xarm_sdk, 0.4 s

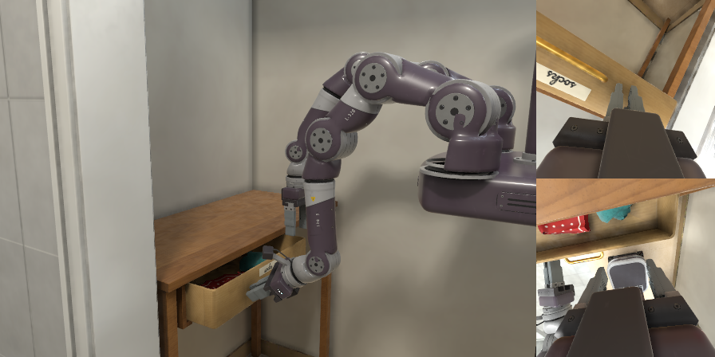R 513 -52 837, 0 0 -100, 0 -100 0, 71. L 515 167 723, 83 0 -56, -22 92 -32, 13. Base. Camera -60 1017 1203, 52 -83 -18, -85 -53 0
right.set_servo_cartesian([513.2, -52.1, 836.5, 179.8, 0.2, 0.1])
right.set_gripper_position(644)
left.set_servo_cartesian([514.6, 166.8, 723.0, -150.0, 49.9, -142.9])
left.set_gripper_position(120)
base.move(0.0, 0.0, 0.0)

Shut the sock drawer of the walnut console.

right.set_servo_cartesian([513.3, -52.1, 836.3, 179.8, 0.3, 0.1])
left.set_servo_cartesian([575.5, 166.9, 723.4, -145.9, 52.7, -139.9])
left.set_gripper_position(122)
base.move(-0.1, 0.0, 0.0)
